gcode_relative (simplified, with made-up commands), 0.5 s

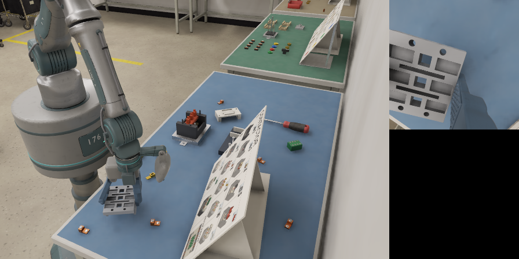R 501 -165 52, 1 -1 -100, 81 59 0, 83. Base. Camera 993 -595 732, -45 69 -57, 84 54 -2

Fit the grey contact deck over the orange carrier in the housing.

G91 G1 X-25.9 Y91.3 Z31.7 A0.0 B-0.3 C33.7 S73.9
